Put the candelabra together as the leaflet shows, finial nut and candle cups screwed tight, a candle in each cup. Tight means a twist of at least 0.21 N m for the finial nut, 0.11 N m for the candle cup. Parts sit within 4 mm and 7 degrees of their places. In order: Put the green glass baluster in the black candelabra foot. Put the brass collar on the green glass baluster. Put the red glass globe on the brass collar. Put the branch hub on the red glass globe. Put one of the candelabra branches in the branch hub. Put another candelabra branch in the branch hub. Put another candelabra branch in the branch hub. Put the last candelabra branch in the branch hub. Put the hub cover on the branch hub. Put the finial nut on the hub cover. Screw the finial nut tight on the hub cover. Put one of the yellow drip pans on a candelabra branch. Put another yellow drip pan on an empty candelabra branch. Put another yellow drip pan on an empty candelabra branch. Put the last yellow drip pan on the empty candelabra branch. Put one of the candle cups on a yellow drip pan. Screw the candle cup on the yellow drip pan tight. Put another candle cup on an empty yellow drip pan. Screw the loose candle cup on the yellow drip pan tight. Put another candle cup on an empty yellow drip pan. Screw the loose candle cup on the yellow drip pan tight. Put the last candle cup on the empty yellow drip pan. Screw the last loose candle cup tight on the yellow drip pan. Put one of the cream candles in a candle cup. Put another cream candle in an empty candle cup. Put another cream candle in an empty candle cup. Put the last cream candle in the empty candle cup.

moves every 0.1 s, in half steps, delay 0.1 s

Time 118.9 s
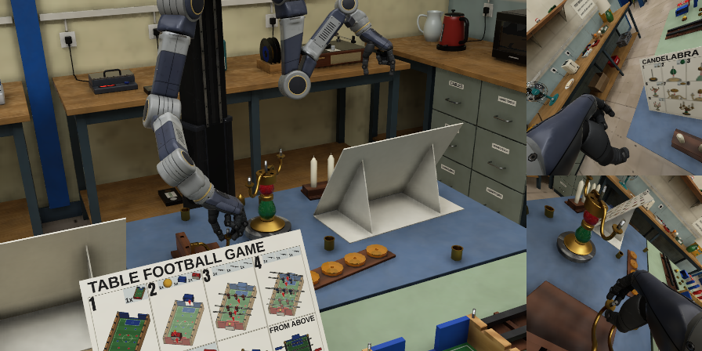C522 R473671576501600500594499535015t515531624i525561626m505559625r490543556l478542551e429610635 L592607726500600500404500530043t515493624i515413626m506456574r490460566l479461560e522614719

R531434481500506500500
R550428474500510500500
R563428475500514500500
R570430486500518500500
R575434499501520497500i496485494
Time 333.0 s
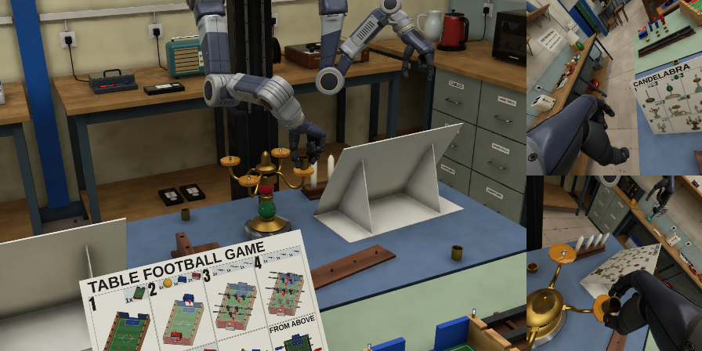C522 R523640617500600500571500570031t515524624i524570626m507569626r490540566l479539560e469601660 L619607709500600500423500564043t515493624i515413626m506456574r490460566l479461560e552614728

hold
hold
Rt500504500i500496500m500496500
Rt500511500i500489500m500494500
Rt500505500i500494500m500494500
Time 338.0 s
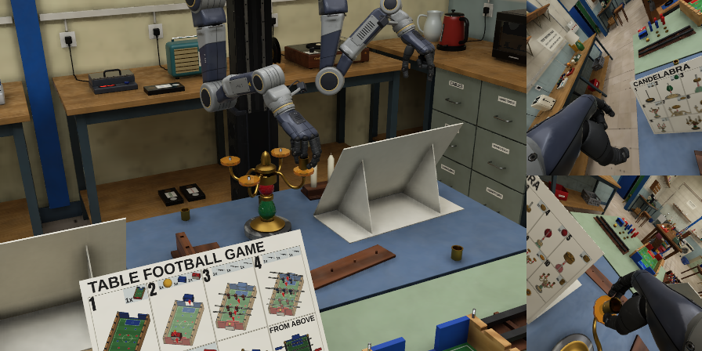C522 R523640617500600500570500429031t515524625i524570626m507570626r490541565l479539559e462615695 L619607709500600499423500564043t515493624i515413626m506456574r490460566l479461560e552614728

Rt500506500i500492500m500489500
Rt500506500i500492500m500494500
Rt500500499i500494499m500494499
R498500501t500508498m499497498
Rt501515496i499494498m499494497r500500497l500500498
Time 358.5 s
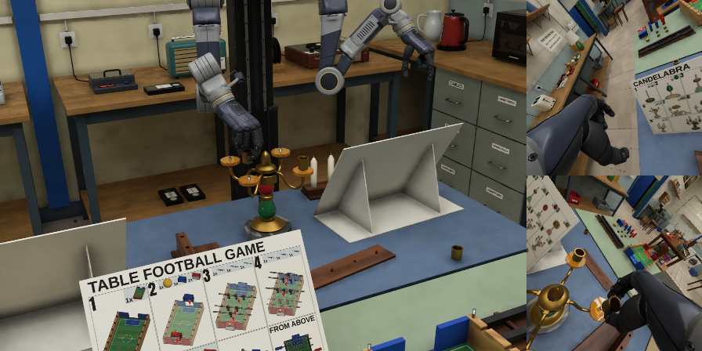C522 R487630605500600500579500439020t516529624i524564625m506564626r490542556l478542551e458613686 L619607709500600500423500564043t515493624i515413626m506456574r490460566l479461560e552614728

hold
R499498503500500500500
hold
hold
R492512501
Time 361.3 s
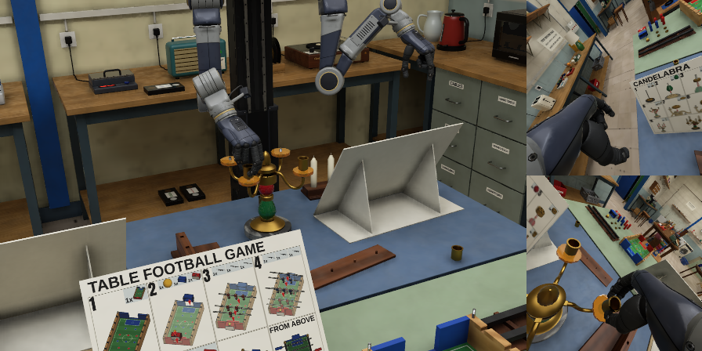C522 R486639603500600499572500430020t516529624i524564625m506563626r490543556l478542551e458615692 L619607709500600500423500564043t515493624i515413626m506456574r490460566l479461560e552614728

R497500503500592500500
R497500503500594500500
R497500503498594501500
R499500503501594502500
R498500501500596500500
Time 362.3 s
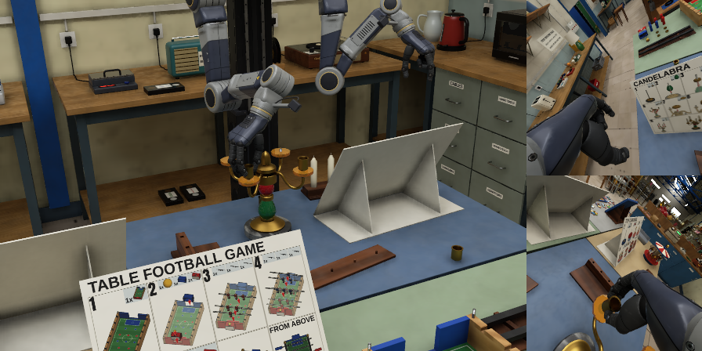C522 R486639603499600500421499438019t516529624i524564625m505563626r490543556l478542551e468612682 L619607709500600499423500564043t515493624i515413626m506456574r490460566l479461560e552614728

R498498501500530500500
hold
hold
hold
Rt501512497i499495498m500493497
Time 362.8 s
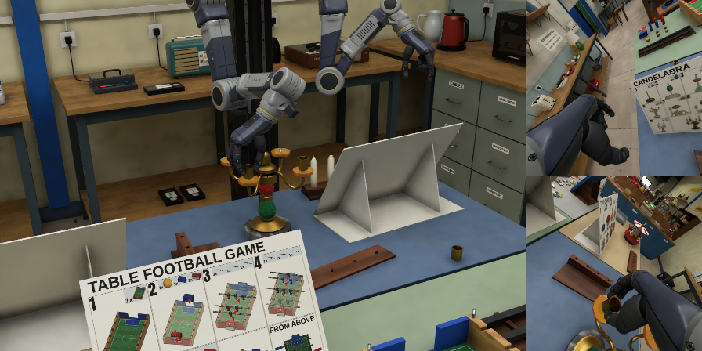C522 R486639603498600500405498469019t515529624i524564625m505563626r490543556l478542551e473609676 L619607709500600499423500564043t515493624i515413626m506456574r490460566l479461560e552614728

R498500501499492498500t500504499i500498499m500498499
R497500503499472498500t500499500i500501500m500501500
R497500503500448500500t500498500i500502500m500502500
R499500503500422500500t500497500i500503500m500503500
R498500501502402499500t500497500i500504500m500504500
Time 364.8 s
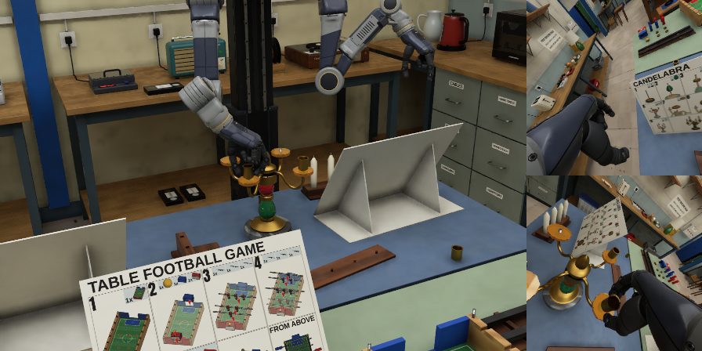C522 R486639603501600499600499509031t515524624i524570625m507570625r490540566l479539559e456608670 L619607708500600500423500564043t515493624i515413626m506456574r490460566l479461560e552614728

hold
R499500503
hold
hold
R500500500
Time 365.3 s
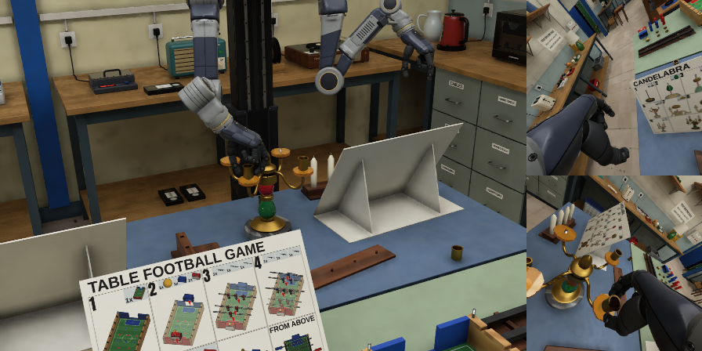C522 R486639603501600500599499511031t515524624i524570625m507570625r490540566l479539559e456608669 L619607709500600500423500564043t515493624i515413626m506456574r490460566l479461560e552614728

R501500502
hold
hold
hold
Rt500507501i500494501m500492500
Rt500504501i500496501m500497500
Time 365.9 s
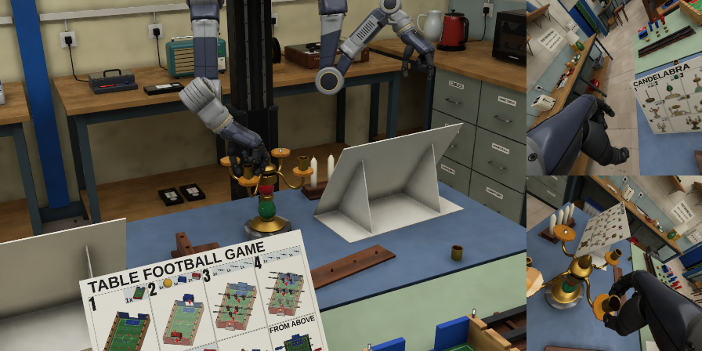C522 R486639603501600500599499511031t515524624i524570625m507570625r490540566l479539559e456608669 L619607709500600499423500564043t515493624i515413626m506456574r490460566l479461560e552614728

Rt500506499i500497500m500496499r500500499
Rt501511497i499495498m499495498r500500497l500500498
Rt501516495i499492497m499492497l501500497
Rr500500497
R499498503500510500500t501516495i499491497m500493497r500500497l501501497
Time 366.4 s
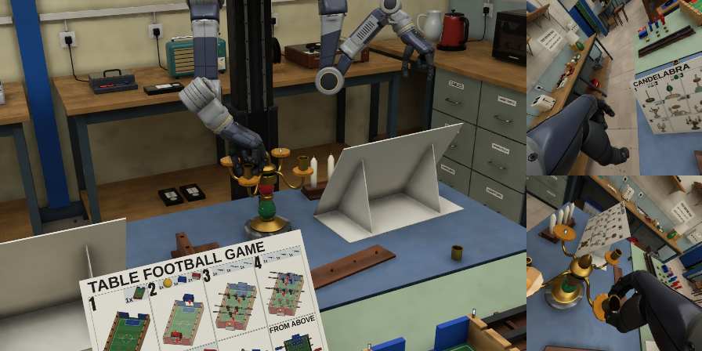C522 R486640603501600500599499511021t515529624i524566625m506564625r490540564l479539558e456608669 L619607709500600500423500564043t515493624i515413626m506456574r490460566l479461560e552614728

R501498504500534500500m500493498r500500497
R501498504500562500500r500500497l500500498
R501498502500588500500t503516495m500494498r500501497l500500498
R501498502499604503500
R501498502499608503500i499492498r500501497l500501498
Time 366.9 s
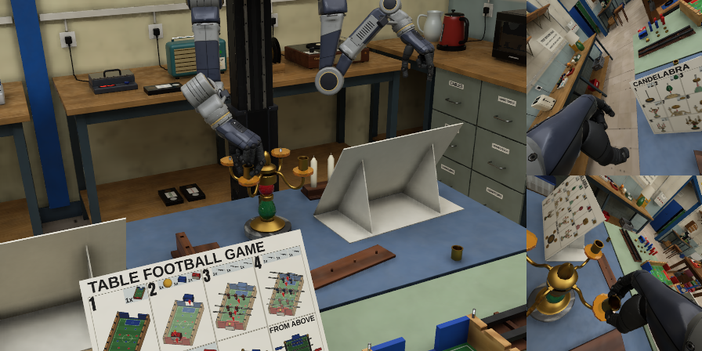C522 R486640603500600500591500458019t514530624i524565625m506563625r490541559l479540553e457612680 L619607709500600500423501564043t515493624i515413626m506456574r490460566l479461560e552614728

R501498502498606501500
R503498501497602499500
R503498501497598499500r500501499l500501499
R502498499498596501500
R502498499498594501500
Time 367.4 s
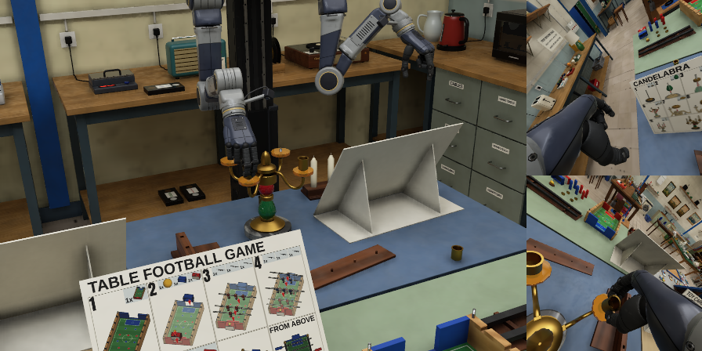C522 R486640603500600500526500403019t514529624i524565625m506563624r490541557l478541552e458615698 L619607709500600499423500564043t515493624i515413626m506456574r490460566l479461560e552614728

R501498497498600501500t504516495i498492498r499501499
R501498497501606502500
R501500497501610502500
R499500498499608503500
R499498498499592503500
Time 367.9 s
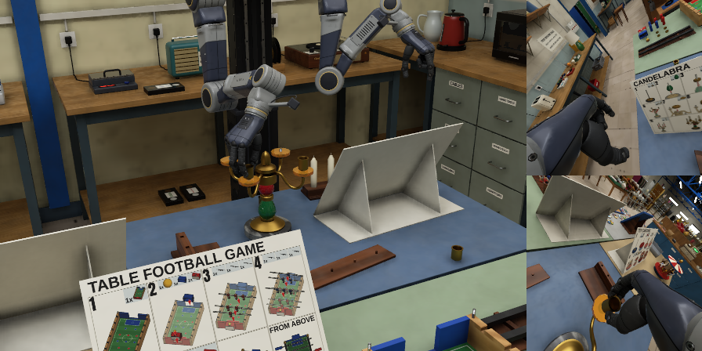C522 R486640604500600500428500430019t513529624i524564625m506562624r490542556l478542551e464613688 L619607709500600499423501564043t515493624i515413626m506456574r490460566l479461560e552614728

R499498496501572502500
R499498496500544500500t506517495i499493498m500496498r500501500
hold
R497498497
hold
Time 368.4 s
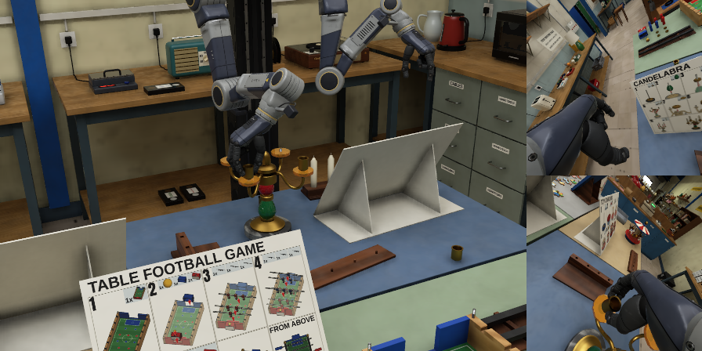C522 R486640604499600500405499468020t513529624i524564625m506562624r490543556l478542551e473609677 L619607709500600499423500564043t515493624i515413626m506456574r490460566l479461560e552614728

R498500501
hold
hold
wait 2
R497498497500498500500t502508498i499496499m500498499
R498498494500492500500t500499500i500501500m500501500
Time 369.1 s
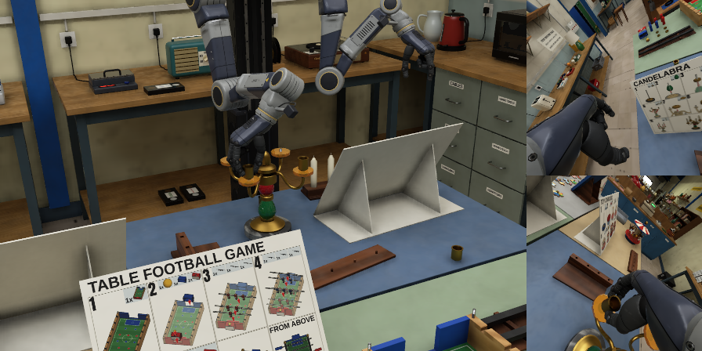C522 R486640604499600500405499468020t514529624i524565625m506562624r490543556l478542551e473609677 L619607709500600499423500564043t515493624i515413626m506456574r490460566l479461560e552614728

R498498494500474500500t500498500i500502500m500502500
R497498497500450500500t500498500i500503500m500503500
R498500501500424500500t501498500i500503500m500502500
R499500503500404500500
R497498503500396500500
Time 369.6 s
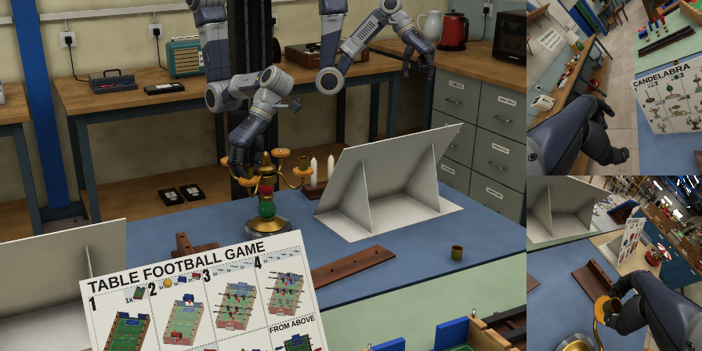C522 R486640603499600500429500429027t514525624i524568625m506566624r490543556l478542551e467612684 L619607709500600500423500564043t515493624i515413626m506456574r490460566l479461560e552614728

R497498503500394500500
R499500503499398498500m500502500r500499502l500499501
R498500501499402498500m500503500r500498503l500499504
R497500499499404498500i500501500r500497504l500499503
R499498498499404498500m501502501r500499506l501499505
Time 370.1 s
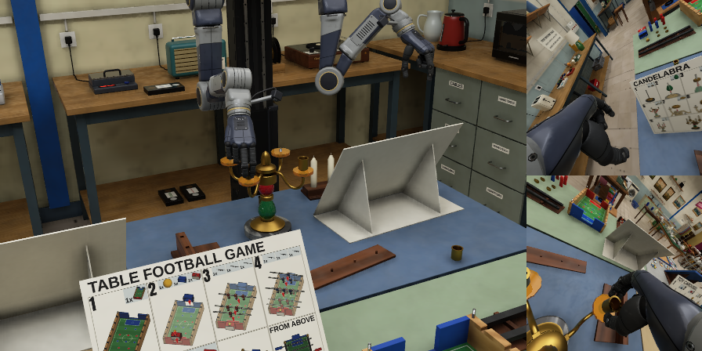C522 R486640603499600500517501402029t514524624i524569625m506568624r490542558l478540553e458615698 L619607709500600499423500564043t515493624i515413626m506456574r490460566l479461560e552614728

R498498501499400498500r500500504
R499498503499396498500r500500502l500500503
R499500503499394498500r500500502l500500502
R498500501499394498500r500500502
R498498501502408499500r500500502
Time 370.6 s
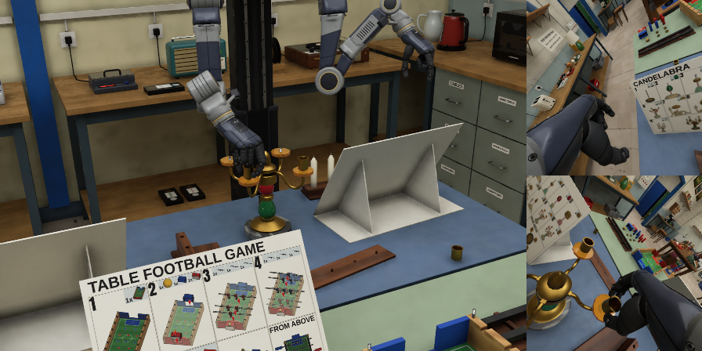C522 R486640603500600499591500458030t514524624i524570625m507570625r490541564l478540558e458613686 L619607709500600499423500564043t515493624i515413626m506456574r490460566l479461560e552614728

R499496503502428499500r500500502l501500501
R499498503502454499500
R499498503502480499500
hold
hold
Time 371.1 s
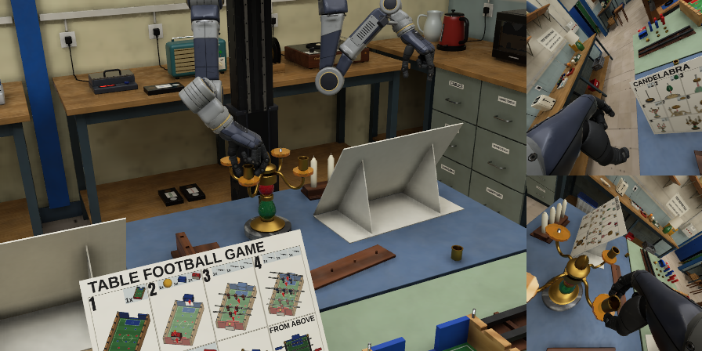C522 R486640603501600500600499504030t514524624i524570625m507570625r490541566l479540559e456608671 L619607709500600500423500564043t515493624i515413626m506456574r490460566l479461560e552614728

Rm500499500
Rt501508500i500492500m500491500
Rt501502500i500500501m500499500
Rt501508499i500497500m500497499r500500498l500500499
Rt501512496i499495498m499496497r500500497l500500497
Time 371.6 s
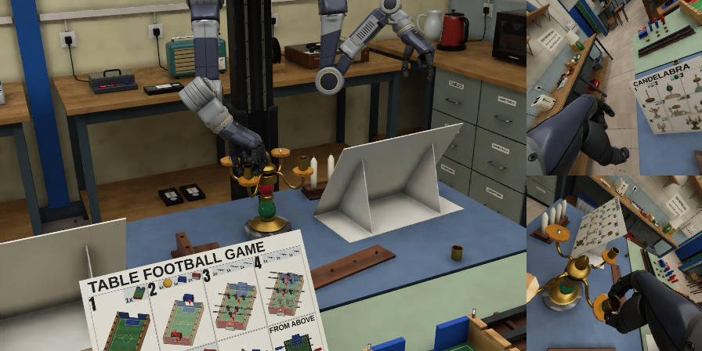C522 R486640603501600500600499504024t515527624i524567626m507566625r490541566l479540559e456608671 L619607709500600500423500564043t515493624i515413626m506456574r490460566l479461560e552614728

Rt501516495i499493497m499493497
Rt501514496i499493498r500500497l501500497
R501498504498516501500t502514496i499492498m500493498r500500497
R503498503498540501500l501501498
R503498503500568500500m500494498r500500497l500500498
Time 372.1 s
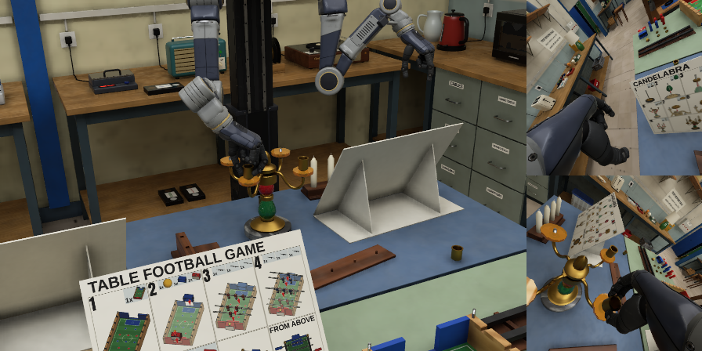C522 R486640603500600500600500495020t515530624i524566625m506564624r490540561l479540555e457609672 L619607709500600500423500564043t515493624i515413626m506456574r490460566l479461560e552614728

R501498504500592500500t502515496l500500498
R501498502498604501500
R501498502498606501500r500501497l500501498
R501498502498602501500
R503500501498598501500
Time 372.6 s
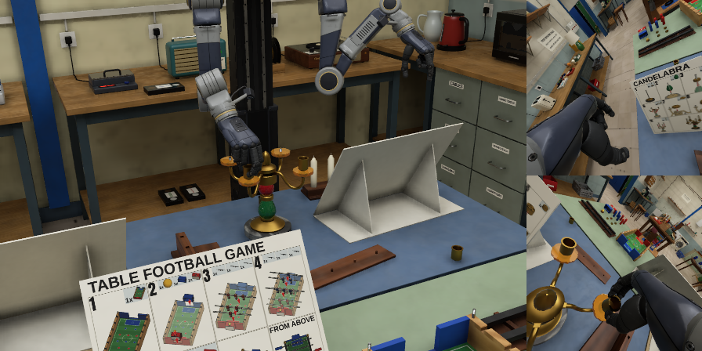C522 R486640603499600500559501419020t515529624i524566625m506564624r490541558l479541552e458615692 L619607709500600499423500564043t515493624i515413626m506456574r490460566l479461560e552614728

R502498499498596501500r500501499l500501499
R500498500497596499500
R502500499498596501500
R502500499498600501500t503516495r499501499
R499498498498606501500
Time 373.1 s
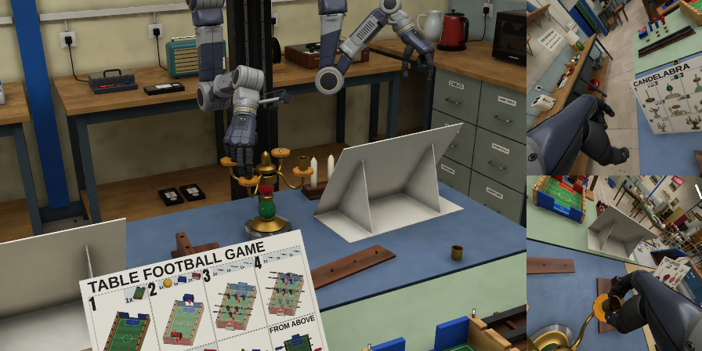C522 R486640603500600500473500404020t514529624i524565625m506563624r490542556l478542551e459615696 L619607709500600499423501564043t515493624i515413626m506456574r490460566l479461560e552614728

R499498498501610502500
R497498499501608502500
R497498499499592503500
R498498501499570503500
R496498501500540500500
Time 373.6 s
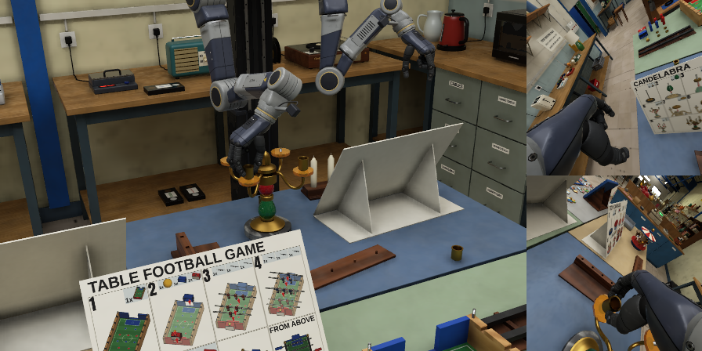C522 R486640604499600500407499464020t513529624i524565625m506564624r489542556l478542551e471610679 L619607709500600499423500564043t515493624i515413626m506456574r490460566l479461560e552614728

R496498500
hold
hold
Rt504513497i499495499m500496499
R496498500500494500500t501505499i500498500m500498500
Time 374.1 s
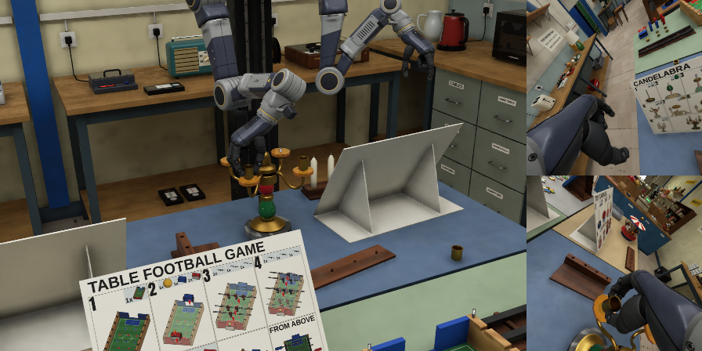C522 R486640604499600500403499475020t514529624i524565625m506564624r489542556l478542551e474608676 L619607709500600499423500564043t515493624i515413626m506456574r490460566l479461560e552614728

R497498499500472500500t500499500i500501500m500501500
R497500499500450500500t500498500i500502500m500502500
R497500499500424500500t500498500i500503500m500503500
R496500501500404500500i500501500
R497500503500396500500
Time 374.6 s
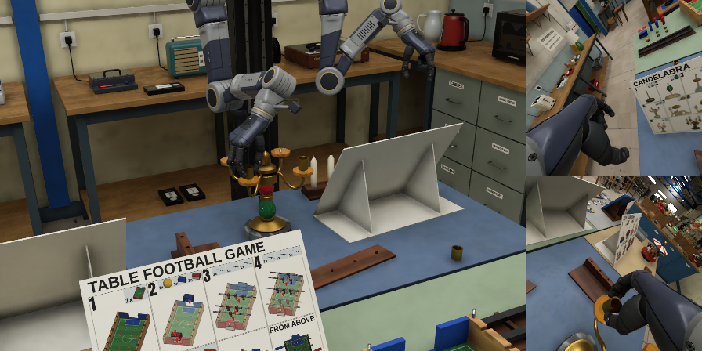C522 R486640603499600500425500434027t514526624i524568625m506567625r489542556l478542551e468612683 L619607709500600500423500564043t515493624i515413626m506456574r490460566l479461560e552614728

R499498503500396500500
R499498503500398500500t499500500
R498500501499402498500
R498500501499404498500t500499500i500501500m500501500r500498503l500500502
R500498500499404498500t501499500i500502500m500502500r500498506l501498505
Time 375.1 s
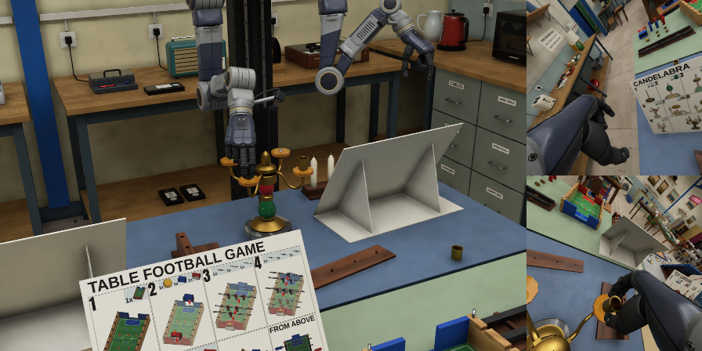C522 R486640603499600500510500401027t514525624i524567625m506567625r489542556l478542551e458615697 L619607709500600499423500564043t515493624i515413626m506456574r490460566l479461560e552614728

R500498500499402498500r500499505l500499503
R498498501499398498500t501499500l501498505
R498500501499396498500r500500502
R498500501501394497500
R499498503502406499500r500500502l500500502
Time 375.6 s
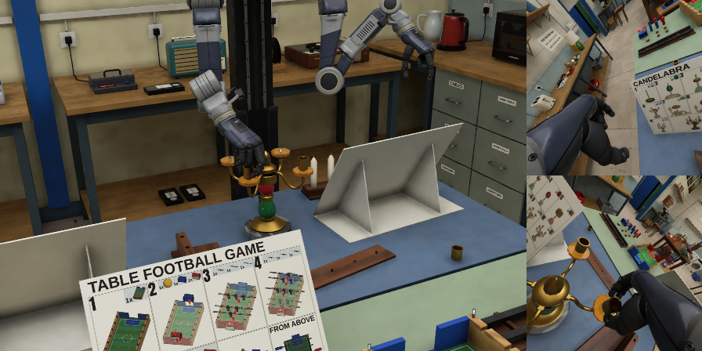C522 R486640603499600499582500442030t515524624i524569625m506569625r490541562l479539557e458614688 L619607709500600499423500564043t515493624i515413626m506456574r490460566l479461560e552614728

R499496503502426499500r500500502
R499496503502454499500r500500502
Rr500500502
R499498503500496500500
hold
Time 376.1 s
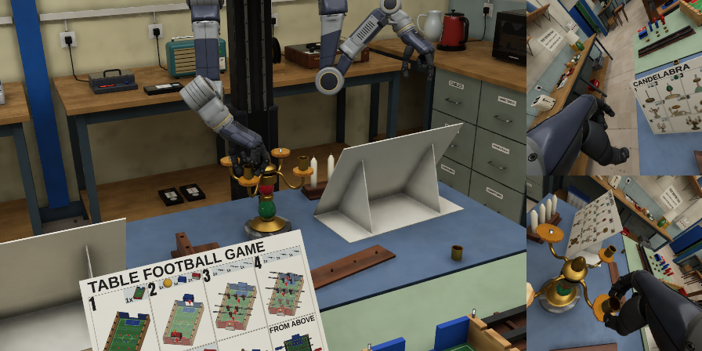C522 R486640603500600500600500496030t515524624i524569625m506569625r490540565l478539559e457609673 L619607709500600500423500564043t515493624i515413626m506456574r490460566l479461560e552614728

hold
Rt500508500i500492500m501492500
Rt500502500i499500500m501500500
Rt501507498i499497499m500498499r500500499l501500499
Rt501512496i499497498m499497498r500500497l501500497
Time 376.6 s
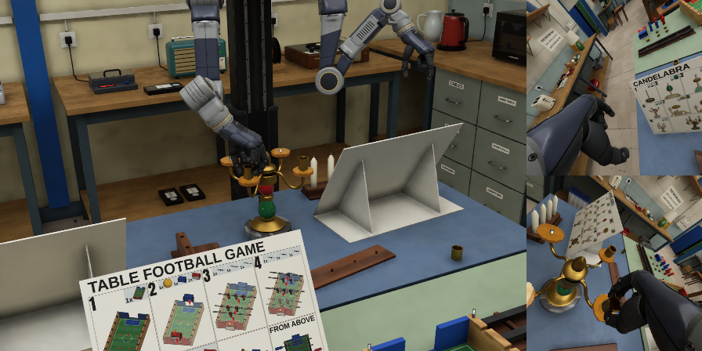C522 R486640603500600500600500496025t515527624i523567625m507566625r490541566l478539559e457609673 L619607709500600500423500564043t515493624i515413626m506456574r490460566l479461560e552614728

Rt501516496i500494499m499494498
Rr500500497l501500497
R501498504500516500500i499493499r500500497l501501498
R501500504500538500500t501515496i499492498m500495499l501501498
R503500503500564500500m500494499r500501497l500500498
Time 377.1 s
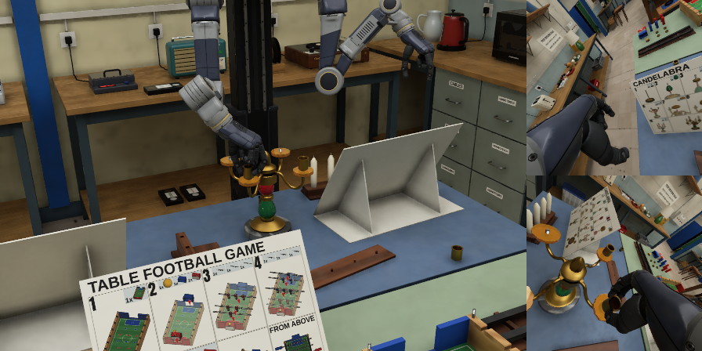C522 R486640603500600500599500487020t514530624i524565625m506564624r490540561l479540555e457610674 L619607709500600500423500564043t515493624i515413626m506456574r490460566l479461560e552614728

R503500501498588501500l500500498
R501500502498600501500r500501497l500500498
R501500502498604501500t503516495r500501497l500501498
R501500502498604501500
R501500502498600501500
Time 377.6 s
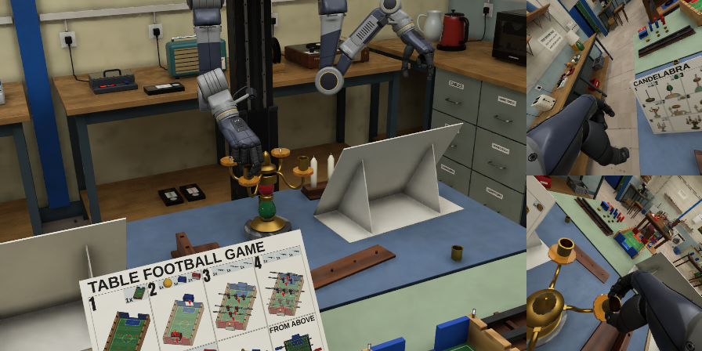C522 R486640603499600500555501417020t514529624i524565625m506564624r490542557l478541552e458615693 L619607709500600499423500564043t515493624i515413626m506456574r490460566l479461560e552614728

R502500499497596499500t504516496r500501499l500501499
R502500499498594501500
R500500500500596500500
R500500500500600500500
R500502500498604501500
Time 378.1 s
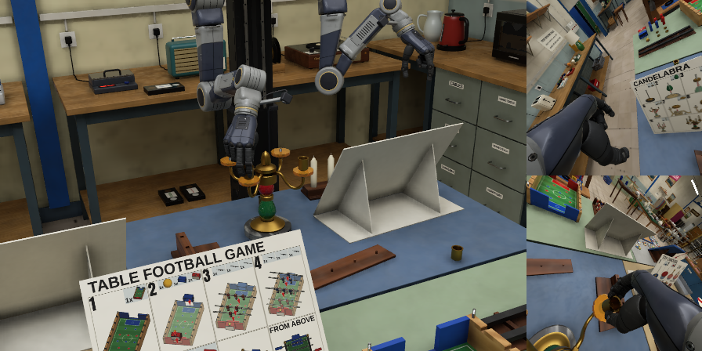C522 R486640603500600500478500403020t514529624i524565625m506564625r490543556l478542551e459615695 L619607709500600499423501564043t515493624i515413626m506456574r490460566l479461560e552614728

R500500500499606503500
R498500501501600502500
R498500501501582502500
R498500501499558503500
R498500501500530500500
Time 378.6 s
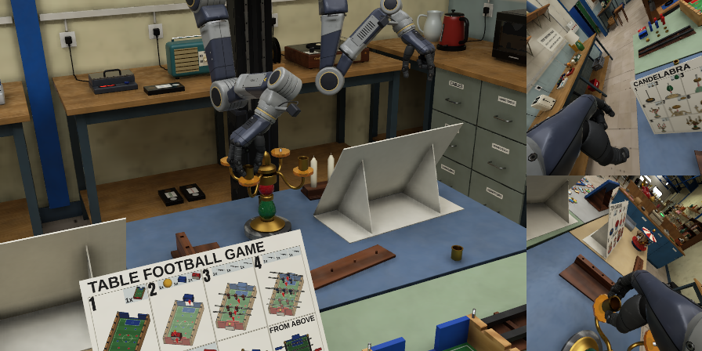C522 R487640604499600500407499462020t514530624i524565625m506564625r490543556l478542551e471610679 L619607709500600499423500564043t515493624i515413626m506456574r490460566l479461560e552614728

hold
hold
Rt505515495i498492498m500494497
Rt503510497i499495498m500496498
R496500500500498500500t500502500i500499500m500499500
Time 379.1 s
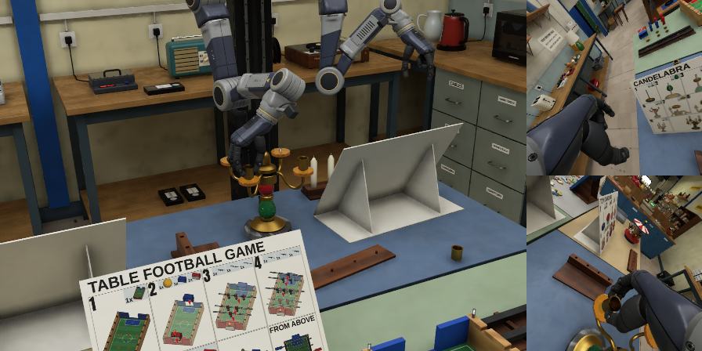C522 R487640604499600501405499470020t515530624i524565625m506564625r490543556l478542551e474609677 L619607709500600499423500564043t515493624i515413626m506456574r490460566l479461560e552614728

R497500499500490500500t499499500i500501500m500501500
R498500501498468501500t499498500i500503500m500503500
R498500501500442500500t500497500i500504500m500504500
R498500501500416500500i500502500
R497500503499400498500
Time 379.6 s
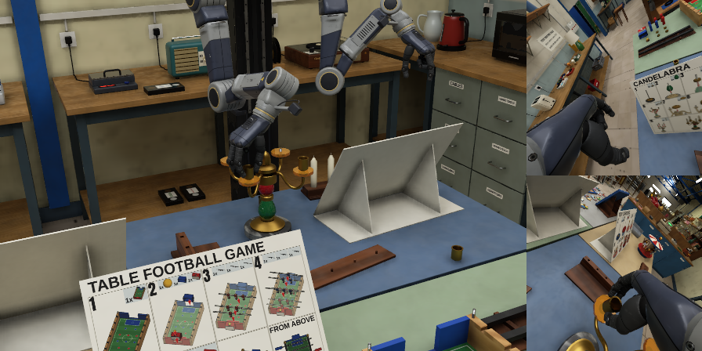C522 R487640603499600501420499441027t514526624i524569625m506567625r490543556l478542551e470611681 L619607709500600500423500564043t515493624i515413626m506456574r490460566l479461560e552614728

R498500505499392498500i500499500
R499498503500392500500t500499500i500500501m500501500r500500503l500498504
R498498501500398500500i500501500r500499504l500499503
R500500500499404498500i500501500r500498507l501498506
R500500500499406498500m501501501l501500503
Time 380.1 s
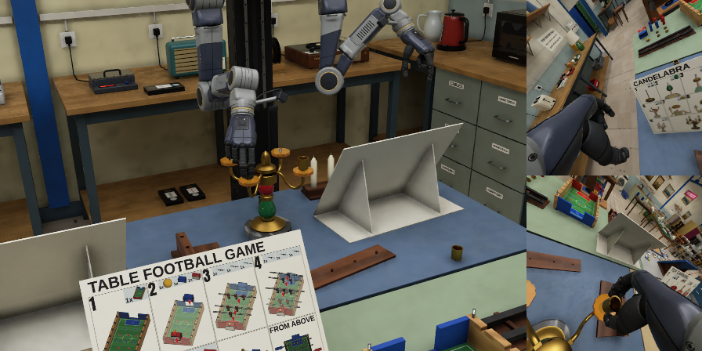C522 R486640603498600501496501400029t514524624i524569625m506569625r490542559l478540554e458615697 L619607709500600499423500564043t515493624i515413626m506456574r490460566l479461560e552614728

R500498500499406498500r500501503l500500503
R498498501499402498500r500500502l500500502e493496454
R498498501501394497500r500500502
R496500500501392497500
R500498500501390497500r500499501l500500501
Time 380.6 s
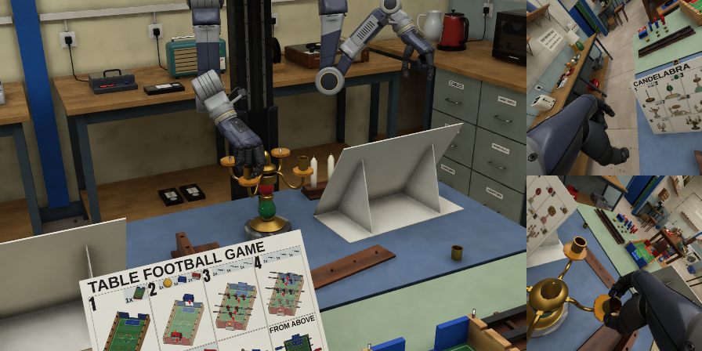C522 R487640603499600499584500445030t514524624i524569625m507570626r490541565l478540558e457614689 L619607709500600499423500564043t515493624i515413626m506456574r490460566l479461560e552614728

R499498503502402499500r500499501
R499496503502424499500
R499496503502454499500l501499501
R497496503500480500500
R498498505
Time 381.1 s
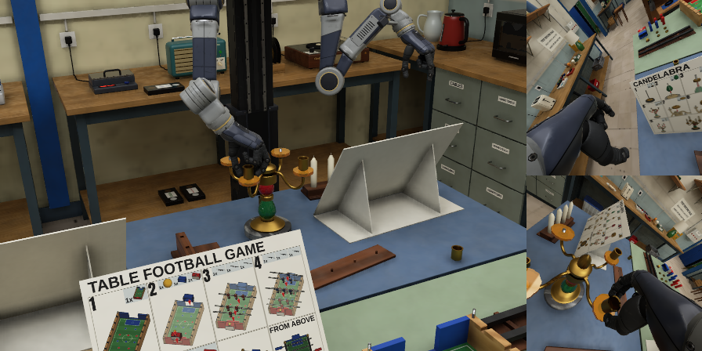C522 R486640603500600500599500511030t514524624i524569625m507570626r490540566l479539560e454608670 L619607709500600500423500564043t515493624i515413626m506456574r490460566l479461560e552614728

hold
R501500502
hold
hold
R501498502
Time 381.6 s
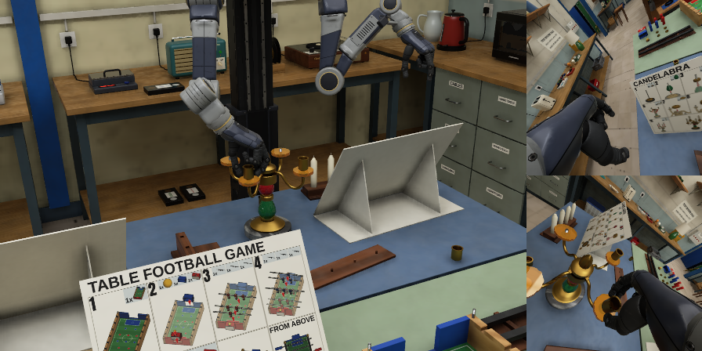C522 R486640603500600500599500512030t514524624i524569625m507570626r490540566l479539560e454608669 L619607709500600500423500564043t515493624i515413626m506456574r490460566l479461560e552614728

R501498502
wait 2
Rt501505500i500496500m500494500
Rt501508500i500492500m500492500
Rt501506499i500498500m500497499r500500499l500500499
Rt501510497i499497499m500497498r500500497l500500498
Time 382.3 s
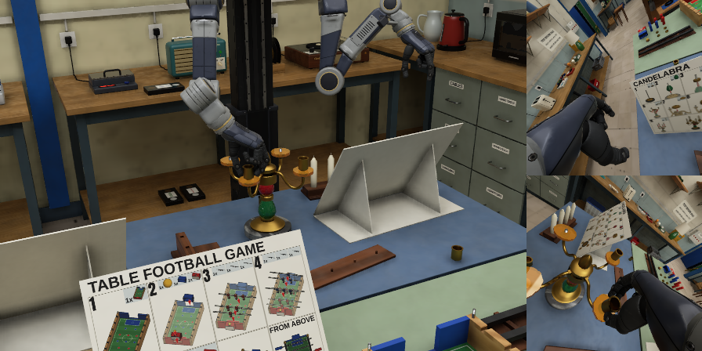C522 R487640603500600500599500512023t515527625i524566625m507565626r490540566l479539560e454607669 L619607709500600499423500564043t515493624i515413626m506456574r490460566l479461560e552614728

Rt502516495i499494498m499495497l501500497
Rr500500497
R501498504500506500500t501516496i499492498m500493498r500500497l501500497
R503498503500528500500r500500497
R503498503500554500500m500494498r500500497l500500498
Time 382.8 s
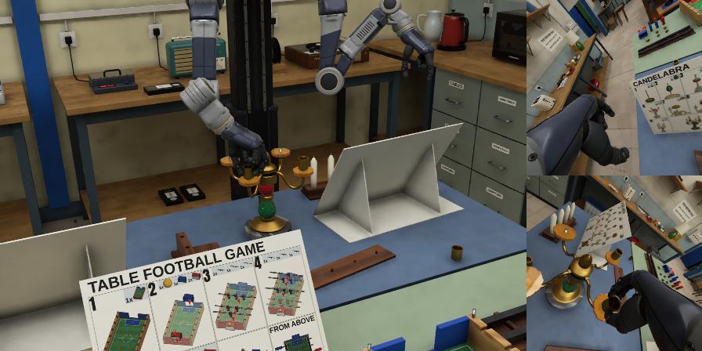C522 R486640603500600500599500511021t515529624i524566625m506564625r490540563l480539557e454608669 L619607709500600500423500564043t515493624i515413626m506456574r490460566l479461560e552614728

R501498504500580500500t503517495r500500497l500500498
R501500504500600500500
R501500504498608501500r500501498l500501498
R501498504498608501500
R503498503498604501500
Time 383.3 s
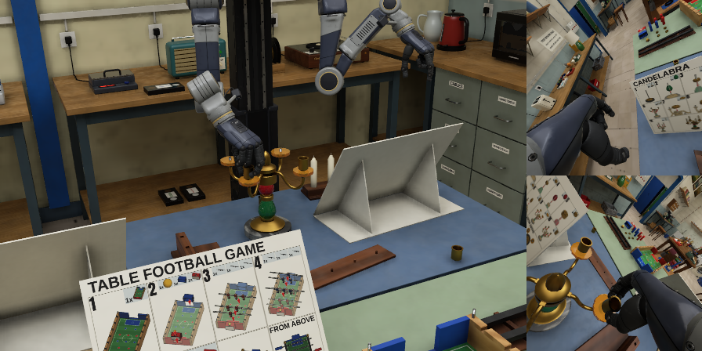C522 R486640603499600500579501438020t513529624i524564625m506563625r491540558l479539553e457614688 L619607709500600500423501564043t515493624i515413626m506456574r490460566l479461560e552614728

R503500503498598501500r499501499l500501499
R503498501497596499500
R503498501498596501500
R503500501498600501500t505517495r500501499l500501499
R503500501498604501500
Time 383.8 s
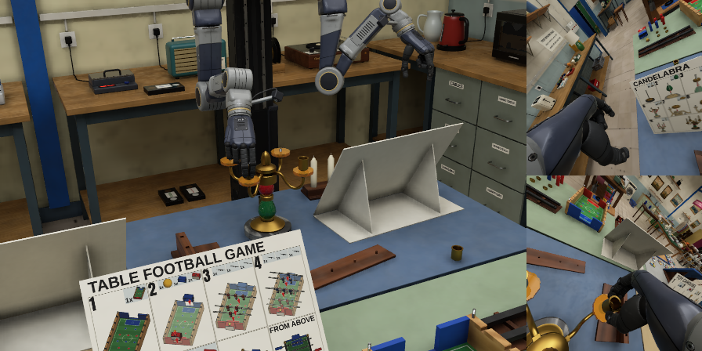C522 R486640603499600500497500400020t513529624i524565625m506564625r490541557l479541552e458615697 L619607709500600499423501564043t515493624i515413626m506456574r490460566l479461560e552614728

R503500501498608501500
R502500499501610502500r500502499
R502498499501600502500
R500498500500580500500
R500498500500552500500
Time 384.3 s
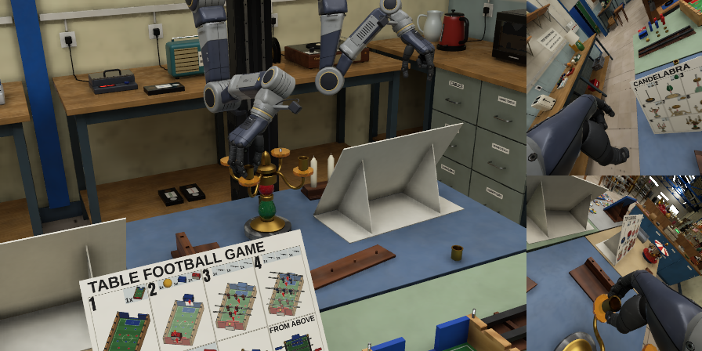C522 R486640604499600500420500440020t513529624i524565625m506564625r490543556l478542551e468611681 L619607709500600499423501564043t515493624i515413626m506456574r490460566l479461560e552614728

hold
R500498500500506500500t506516496i499492498
hold
hold
R500500500500498500500t502508498i499495499m500497499
